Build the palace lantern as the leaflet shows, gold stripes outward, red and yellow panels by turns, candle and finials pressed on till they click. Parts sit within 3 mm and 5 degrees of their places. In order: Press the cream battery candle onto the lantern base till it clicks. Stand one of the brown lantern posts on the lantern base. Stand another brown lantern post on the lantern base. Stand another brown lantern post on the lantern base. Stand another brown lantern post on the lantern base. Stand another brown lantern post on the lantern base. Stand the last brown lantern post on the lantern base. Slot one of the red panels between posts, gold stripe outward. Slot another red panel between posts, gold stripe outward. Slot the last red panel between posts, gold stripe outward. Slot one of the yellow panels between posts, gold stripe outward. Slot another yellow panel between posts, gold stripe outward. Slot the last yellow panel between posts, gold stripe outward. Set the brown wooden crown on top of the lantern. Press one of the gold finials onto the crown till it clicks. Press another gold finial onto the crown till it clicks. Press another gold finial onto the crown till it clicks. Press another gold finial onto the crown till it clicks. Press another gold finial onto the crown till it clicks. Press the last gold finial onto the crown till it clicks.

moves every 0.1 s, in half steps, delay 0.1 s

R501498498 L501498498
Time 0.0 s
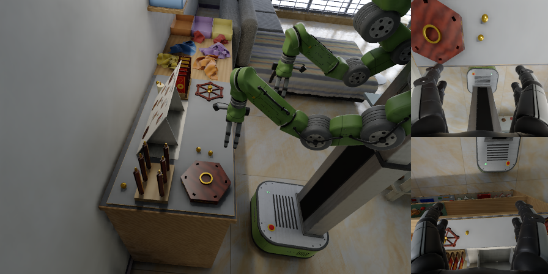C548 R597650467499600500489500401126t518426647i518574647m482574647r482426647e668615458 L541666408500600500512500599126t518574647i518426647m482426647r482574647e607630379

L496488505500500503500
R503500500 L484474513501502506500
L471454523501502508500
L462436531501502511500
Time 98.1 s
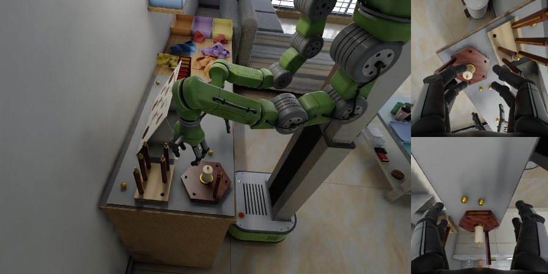C548 R523681429497590457600500493126t519426647i518574647m482574647r482426647e599637477 L498649364500600500413500549046t518531647i518469647m482469646r482531647e570608375

L446498526500466503500
L448498527500466503500
L449498529500466503500
L452504525499466502500
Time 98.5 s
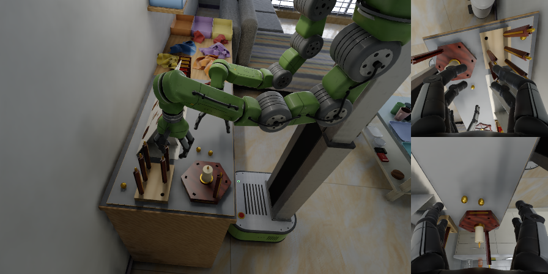C548 R523681429497590457600500493126t519426647i518574647m482574647r482426647e599637477 L485649370500600500403500526046t518531647i518469647m482469646r482531647e559608376

L465528515499476502500
L481554508502486501500
L495570503
L502570501
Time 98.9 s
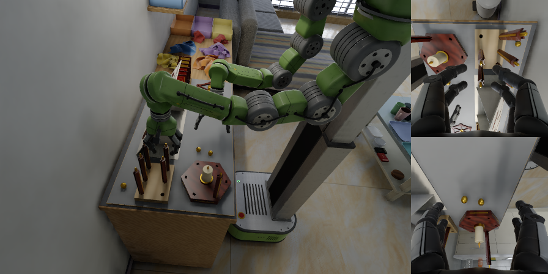C548 R523681429497590457600500493126t519426647i518574647m482574647r482426647e599637477 L477655374501600500400501507046t518531647i518469647m482469646r482531647e552609377

L504560501
L506544499
L506522499
L503506500
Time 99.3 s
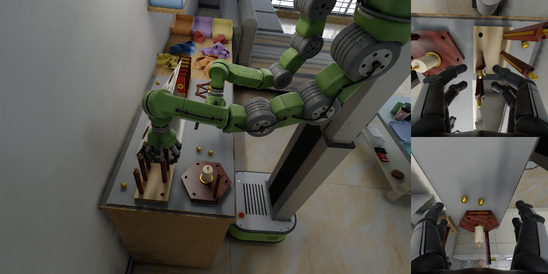C548 R523681429497590457600500493126t519426647i518574647m482574647r482426647e599637477 L477668374501600500400501507046t518531647i518469647m482469646r482531647e553615378

L503500500499500502500
hold
hold
L502498501t500489499i500510500
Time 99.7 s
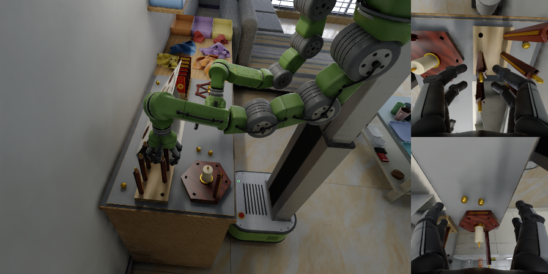C548 R523681429497590457600500493126t519426647i518574647m482574647r482426647e599637477 L477669374500600500400500507046t518531647i518469647m482469646r482531647e554616378

Lt500477497i500514498
Lt500473493i500518495
Lt500474491i500518494
Lt500477489i500517493
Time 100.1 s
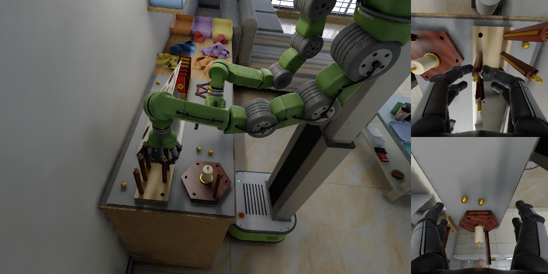C548 R523681429497590457600500493126t519426647i518574647m482574647r482426647e599637477 L477669374500600500400500507011t518509644i518482645m482469646r482531647e553616378

Lt500476488
Lt500476487
Lt500476486
Lt500475483
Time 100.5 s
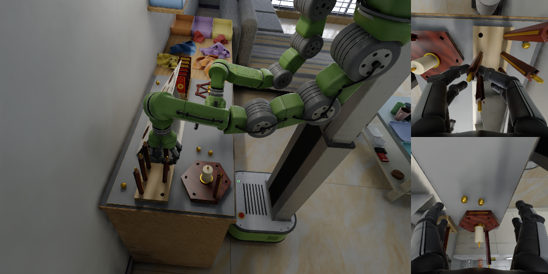C548 R523681429497590457600500493126t519426647i518574647m482574647r482426647e599637477 L477669374500600500400500507009t518501642i518476646m482469646r482531647e553616378

Lt500475481
Lt500474478
hold
Lt500510505i500510500
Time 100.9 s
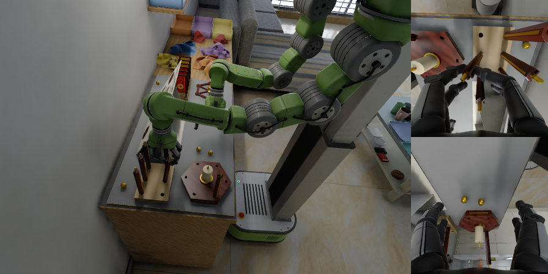C548 R523681429497590457600500493126t519426647i518574647m482574647r482426647e599637477 L477669374500600500400500507008t518493639i518469647m482469646r482531647e553616378

Lt500529511i500510502
Lt500533512
Lt500535508i500506501
Lt500506501
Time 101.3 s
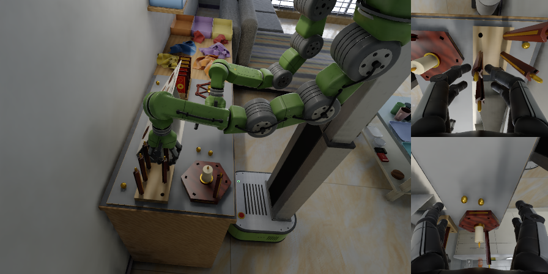C548 R523681429497590457600500493126t519426647i518574647m482574647r482426647e599637477 L477669374500600500400500507028t518521650i518477649m482469646r482531647e553616378

Lt500489497
Lt500481496
Lt500488497
hold
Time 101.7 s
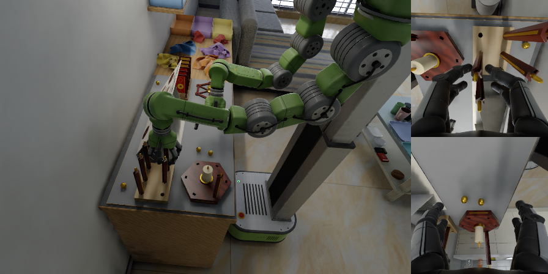C548 R523681429497590457600500493126t519426647i518574647m482574647r482426647e599637477 L477669374500600500400500507020t518515648i518479649m482469646r482531647e553616378

Lt500498499
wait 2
Li500517494
Li500518493
Lt500499500i500518493
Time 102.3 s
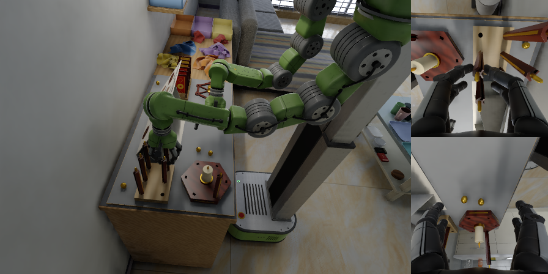C548 R523681429497590457600500493126t519426647i518574647m482574647r482426647e599637477 L477669374500600500400500507012t518513647i518485647m482469646r482531647e553616378

Lt500496499i500518492
Lt500491497i500517491
Lt500487495i500517491
Lt500483493
Lt500480491
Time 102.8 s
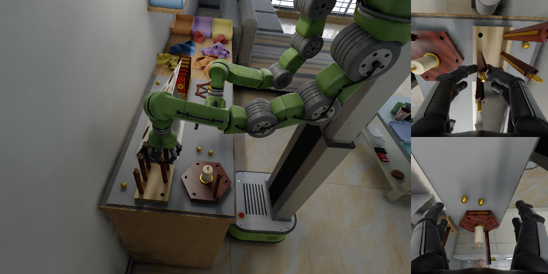C548 R523681429497590457600500493126t519426647i518574647m482574647r482426647e599637477 L477669374500600500400500507010t518516648i518490645m482469646r482531647e553616378

Lt500477490i500517492
hold
hold
hold
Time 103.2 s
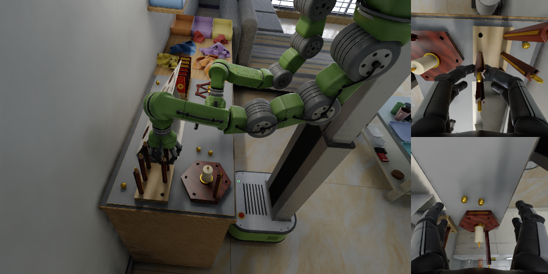C548 R523681429497590457600500493126t519426647i518574647m482574647r482426647e599637477 L477669374500600500400500507009t518511647i518486646m482469646r482531647e553616378

L503484500
L501466498
L503450500
L506440502
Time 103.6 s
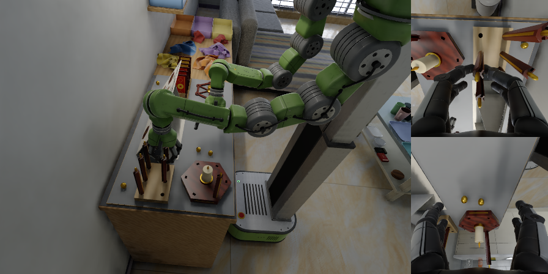C548 R523681429497590457600500493126t519426647i518574647m482574647r482426647e599637477 L477666374500600500400500507009t518510646i518485646m482469646r482531647e553615378

L519440505
L535450505
L552470505
L564488510
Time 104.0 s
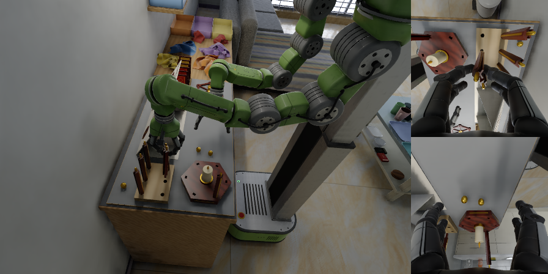C548 R523681429497590457600500493126t519426647i518574647m482574647r482426647e599637477 L480655374499600500400499507009t518510646i518485647m482469646r482531647e555611378

L569498516
Re498502499 L567500522e557502509
L561504533e555500511
Re498498499 L556508542e548502513
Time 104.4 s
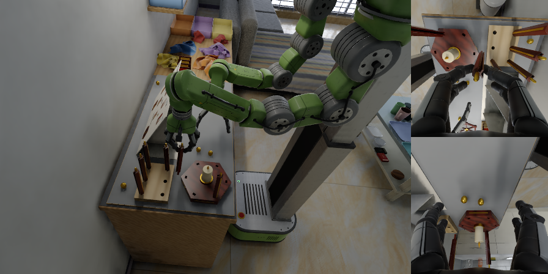C548 R523681429497590457600500493126t519426647i518574647m482574647r482426647e599638477 L494653377499600500400499507009t518510646i518485647m482469646r482531647e568613379

Re498502499 L554508545e548500513
L556506545e548502510
L559506542e551506507
L561508533
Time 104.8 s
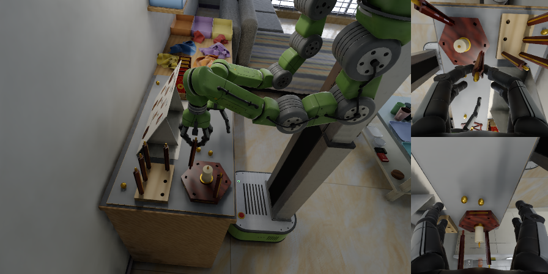C548 R523681429497590457600500493126t519426647i518574647m482574647r482426647e599638477 L505654386499600500400499507009t518510646i518485647m482469646r482531647e579614382

L564506515
L571506500
L572506493
L567506489
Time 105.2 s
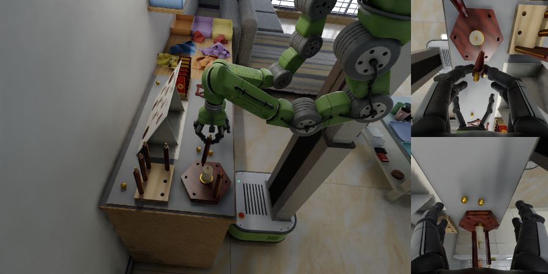C548 R523681429497590457600500493126t519426647i518574647m482574647r482426647e599637477 L519656390499600500400499507009t518510646i518485647m482469646r482531647e592616382

L563508479
L557508466
L549508455
L540510450
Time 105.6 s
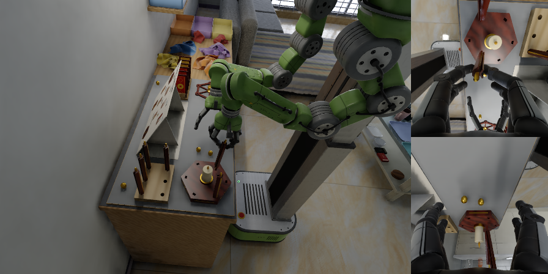C548 R523681429497590457600500493126t519426647i518574647m482574647r482426647e598637477 L532657386499600500400499507009t518510646i518485647m482469646r482531647e606617380

L529510457498502499500
L522506469
L512502484
L505500494
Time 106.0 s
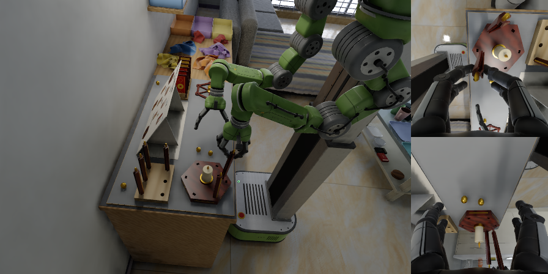C548 R523681429497590457600500493126t519426647i518574647m482574647r482426647e598637477 L539659377499600500400499508009t518510646i518485647m482469646r482531647e613617381

hold
hold
L502500501500500497500
L503500500499500494500
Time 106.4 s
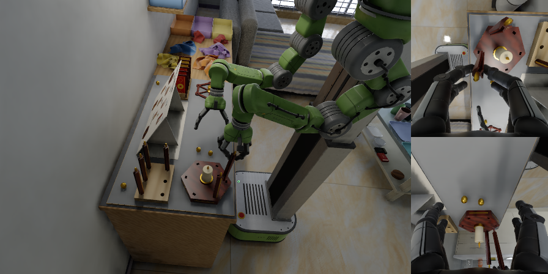C548 R523681429497590457600500493126t519426647i518574647m482574647r482426647e598637477 L539659376500600500400500508009t518510646i518485647m482469646r482531647e613617381

L503502500499500494500
L502502501499500492500
L502502501
L503500500499500494500
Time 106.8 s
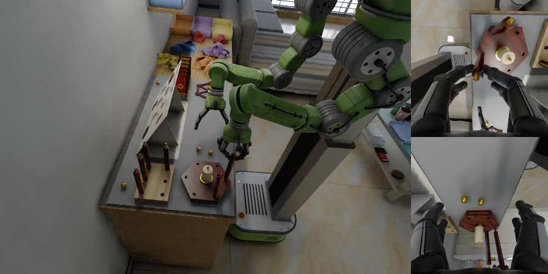C548 R523681429497590457600500493126t519426647i518574647m482574647r482426647e598637477 L539660376505600499400505508009t518510646i518485647m482469646r482531647e611615381

L503500500
hold
hold
hold
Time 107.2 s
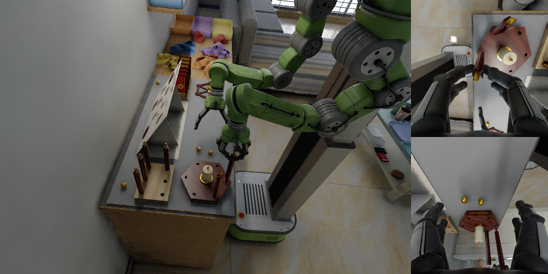C548 R523681429497590457600500493126t519426647i518574647m482574647r482426647e598637477 L539660376507600499401507508009t518510646i518485647m482469646r482531647e609615381

hold
L504502501502500501500
L506504502
L504504501
L503504500
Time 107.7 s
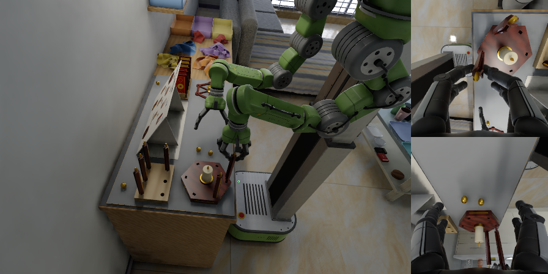C548 R523681429497590457600500493126t519426647i518574647m482574647r482426647e598637477 L540661376507600500401507508009t518510646i518485647m482469646r482531647e610615381

L502504501
L502504501
L502504501
L502504501
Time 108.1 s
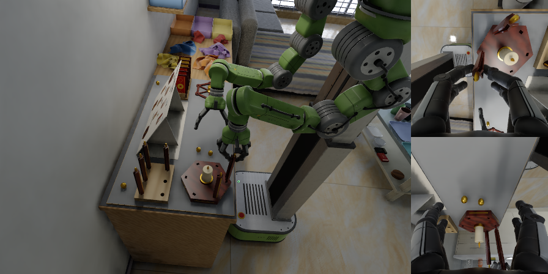C548 R523681429497590457600500493126t519426647i518574647m482574647r482426647e598637477 L540662376507600500401507508009t518510646i518485647m482469646r482531647e610616381

L502502501
hold
L503502500
L503504500
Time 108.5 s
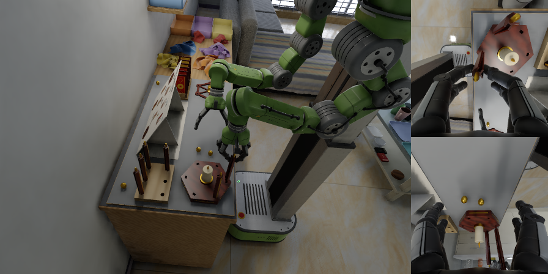C548 R523681429497590457600500493126t519426647i518574647m482574647r482426647e598637477 L540663376507600500401507508009t518510646i518485647m482469646r482531647e610616381

L503504500
L503504500
L503504500
L502504501
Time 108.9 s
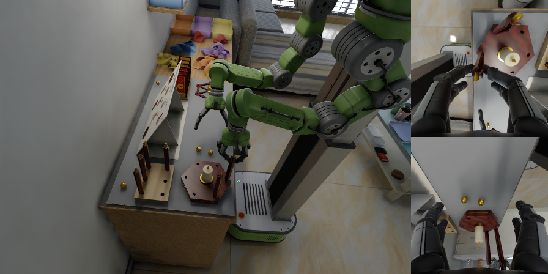C548 R523681429497590457600500493126t519426647i518574647m482574647r482426647e598637477 L540664376507600500401507508009t518509646i518485647m482469646r482531647e610617381

L502504501
L500504500
L500504500
L503504500
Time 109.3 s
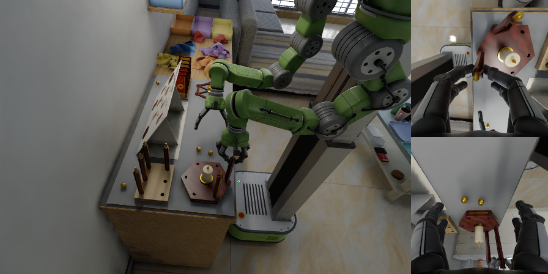C548 R523681429497590457600500493126t519426647i518574647m482574647r482426647e598637477 L539665376507600500401507508009t518509646i518485647m482469646r482531647e610618381

L503504502
L503504502
L500506503
L502506501
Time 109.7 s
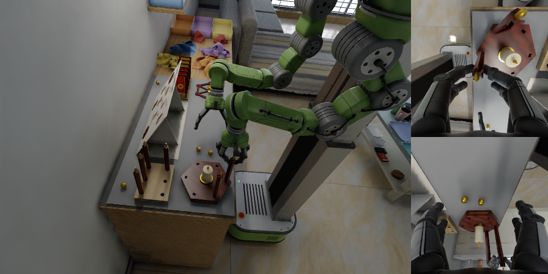C548 R523681429497590457600500493126t519426647i518574647m482574647r482426647e598637477 L540666376507600500401507508009t518509646i518485647m482469646r482531647e610618381

L503506500
L503504500
L503502500
L504502501
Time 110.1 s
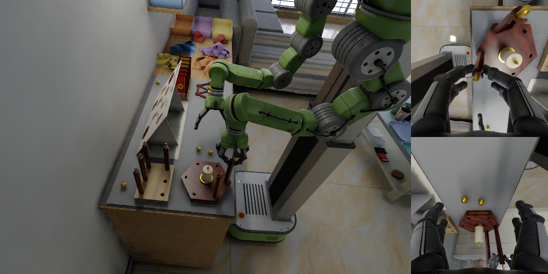C548 R523681429497590457600500493126t519426647i518574647m482574647r482426647e598637477 L539668376507600500401507508009t518509646i518485647m482469646r482531647e610619381

L504504501
L502506501
L503508500
L503510500
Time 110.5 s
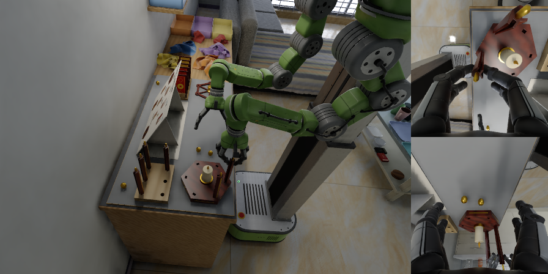C548 R523681429497590457600500493126t519426647i518574647m482574647r482426647e598637477 L539668376506600499401507508009t518509646i518484647m482469646r482531647e610619381

L503510500t500503501
L503510500t500506502
L504510501t500507502
Lt500500499
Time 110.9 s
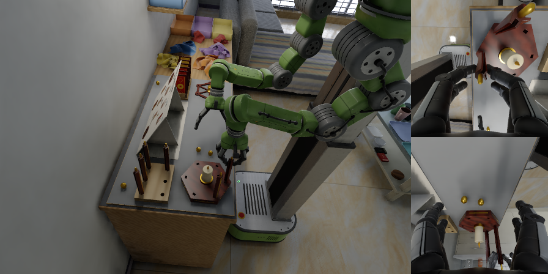C548 R523681429497590457600500493126t519426647i518574647m482574647r482426647e598637477 L540669376507600499401507508011t518517648i518490645m482469646r482531647e611620381

Lt500493498
Lt500485495
hold
Lt500520499i500490500
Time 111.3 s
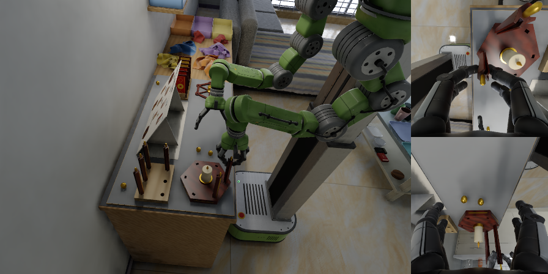C548 R523681429497590457600500493126t519426647i518574647m482574647r482426647e598637477 L540670376507600500401507507010t518518648i518492644m482469646r482531647e611620381

Lt500518498i500492498
Lt500517498i500492498
Lt500509499i500490499
Lt500500501i500485502
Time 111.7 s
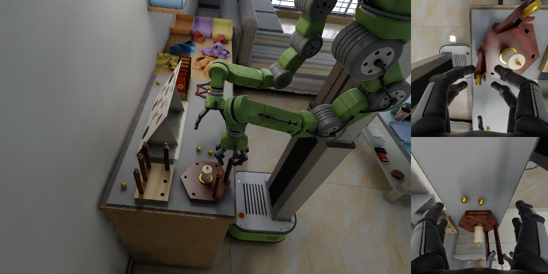C548 R523681429497590457600500493126t519426647i518574647m482574647r482426647e598637477 L540670376507600500401507508035t518535646i518484642m482469646r482531647e611620381

Lt500497501i500485504
Lt500494500i500490503
Li500496502
hold
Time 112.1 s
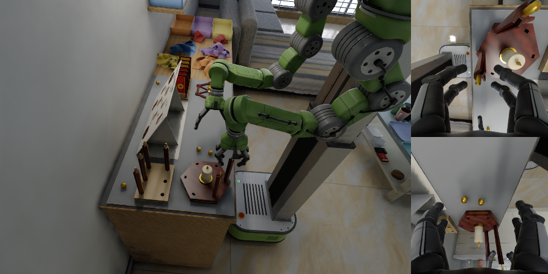C548 R523681429497590457600500493126t519426647i518574647m482574647r482426647e598637477 L540670376507600500401507508048t518533647i518469646m482469646r482531647e611620381

hold
Le497510500
Re500496500 Le496522499
Le494526501
Re500500500 Le493522499
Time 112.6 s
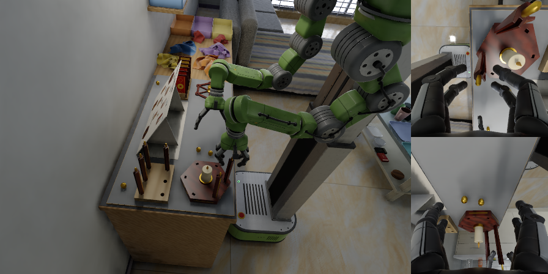C548 R523681429497590457600500493126t519426647i518574647m482574647r482426647e598638477 L540670376507600500401507508047t518532647i518469646m482469646r482531647e610622381

L503492500
L500474500
L501456498
L502436497
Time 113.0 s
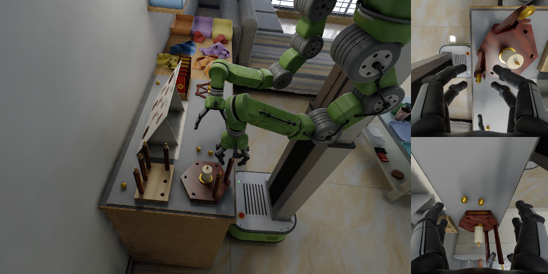C548 R523681429497590457600500493126t519426647i518574647m482574647r482426647e598638477 L539667376507600500401507508047t518532647i518469646m482469646r482531647e609624381

L500428497
L497450500
L499480502
L500496500
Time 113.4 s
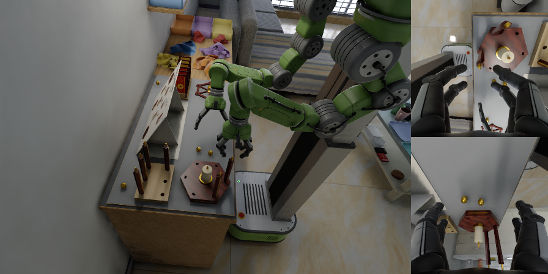C548 R523681429497590457600500493126t519426647i518574647m482574647r482426647e598638477 L539655375506600500401506508047t518532647i518469646m482469646r482531647e608615381

hold
hold
L502498501502500501500
L488494503501500506500
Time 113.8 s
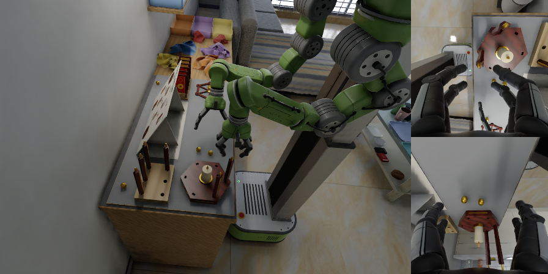C548 R523681429497590457600500493126t519426647i518574647m482574647r482426647e598638477 L539655375507600500401507508047t518532647i518469646m482469646r482531647e607614381

L471490505498500509500
L451486507500498510500e464500497
L438486507501498508500e451492497
L431488506
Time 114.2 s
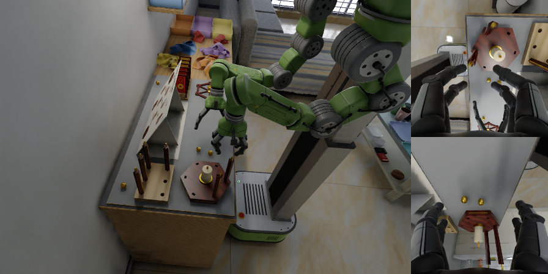C548 R523681429497590457600500493126t519426647i518574647m482574647r482426647e598637477 L532653376502600500400502507047t518532647i518469646m482469646r482531647e603615380

L428490507
L427488506
L428488507
Re500502500 L428494507e434482499
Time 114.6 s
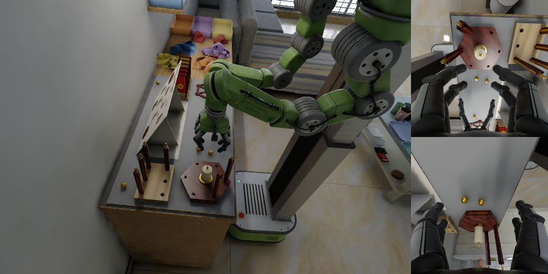C548 R523681429497590457600500493126t519426647i518574647m482574647r482426647e598637477 L517651377501600500400501507047t518532647i518469646m482469646r482531647e589613380

L428498507e436478500
L427498506e433484501
L425496504
L425496504
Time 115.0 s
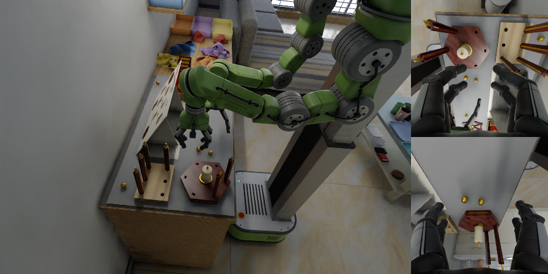C548 R523681429497590457600500493126t519426647i518574647m482574647r482426647e599637477 L501650379501600500400501507047t518532647i518469646m482469646r482531647e574609380

L428494507
L428496507
L430502508
L450528509
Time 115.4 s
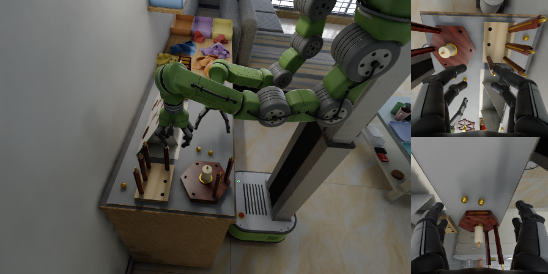C548 R523681429497590457600500493126t519426647i518574647m482574647r482426647e599638477 L485650380501600500400501507047t518532647i518469646m482469646r482531647e559606380

L472556506
L490570503
L500570500
L504558498
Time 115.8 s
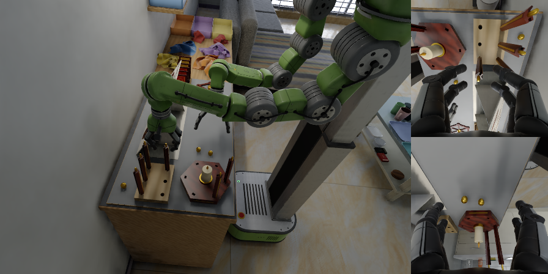C548 R523681429497590457600500493126t519426647i518574647m482574647r482426647e599638477 L476660381501600500400501507047t518532647i518469646m482469646r482531647e552609380

L504540498
L503520500
hold
hold
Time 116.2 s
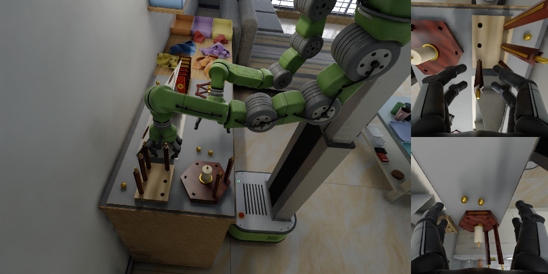C548 R523681429497590457600500493126t519426647i518574647m482574647r482426647e599638477 L477669381500600500400500507047t518532647i518469646m482469646r482531647e553613380

hold
L508498493
L510498487
L507498491
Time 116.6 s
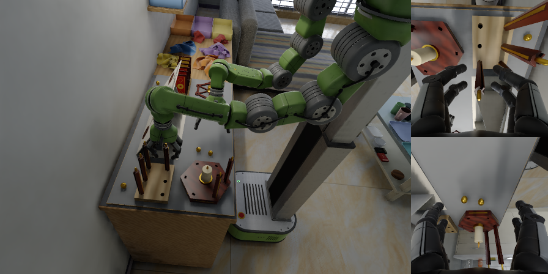C548 R523681429497590457600500493126t519426647i518574647m482574647r482426647e599638477 L477669380500600500400500507047t518532647i518469646m482469646r482531647e554613380

hold
hold
hold
Lm500510501r500490501
Lm500515498r500485498
